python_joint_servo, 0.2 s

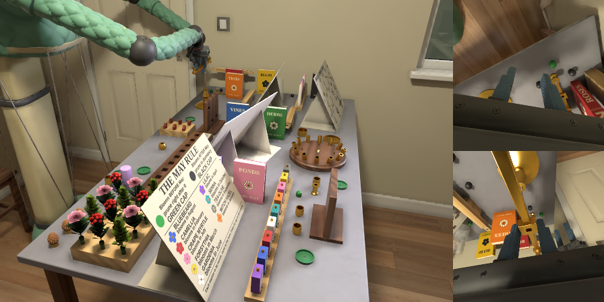R joints 62 -1 -84 81 -120 62 1, 694 393 253, 9 46 -88, -98 18 0, 28. L joints 46 75 -75 96 75 -63 -28, 633 631 145, 0 0 -100, 78 63 0, 43. Torso joints 937. Base. Camera 1043 -1545 750, -9 88 -47, 99 11 0
right.servo_j([1.078, -0.015, -1.473, 1.413, -2.086, 1.089, 0.009])
right.gripper.move(0.028)
left.servo_j([0.803, 1.316, -1.313, 1.668, 1.311, -1.102, -0.496])
left.gripper.move(0.043)
torso.move(0.937)
base.move(0.000, 0.000, 0.000)

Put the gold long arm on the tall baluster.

right.servo_j([1.079, -0.021, -1.472, 1.401, -2.085, 1.084, 0.003])
right.gripper.move(0.019)
